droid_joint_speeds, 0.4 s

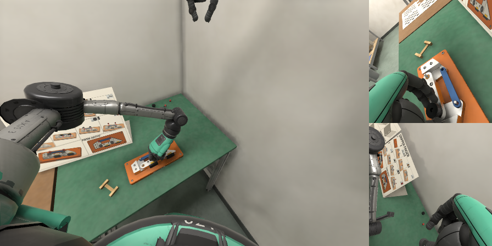R joints 115 13 -74 57 -66 86 158, 498 42 532, 0 0 -100, 26 97 0, 7, tips 16 31 125, 15 63 125, 6 43 74, -10 41 66, -21 39 59. L joints 82 33 -109 96 93 -102 -159, 355 177 54, 0 0 -100, 73 -69 0, 21, tips 14 -29 124, 24 -65 125, 6 -66 124, -11 -43 56, -22 -42 52. Torso joints 361. Base. Camera 93 14 569, 68 12 -73, 17 -99 0

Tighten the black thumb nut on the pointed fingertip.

[0.01, -0.01, 0.00, -0.01, 0.00, 0.01, 0.00, 0.93, 0.000, 0.000, 0.000, 0.000, 0.000, 0.000, 0.000, 0.000, 0.000, 0.000, 0.000, 0.000, 0.000, 0.000, 0.000, -0.12, 0.30, 0.23, -0.23, 0.64, 0.37, 1.11, 0.73, 0.001, 0.005, 0.000, 0.001, -0.006, 0.000, 0.000, -0.007, 0.000, 0.000, 0.000, 0.000, 0.000, 0.000, 0.000, -0.004, 0.000, 0.000, 0.000]
